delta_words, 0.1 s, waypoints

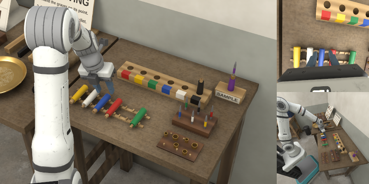R -121 979 1077, 21 97 13, 93 -16 -32, 39. Base. Camera 1039, 0 68 74, 100 1 0

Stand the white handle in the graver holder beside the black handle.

R left 52 near 4 tipaway 14 cw 10 tipleft 4 close 3 B499500500
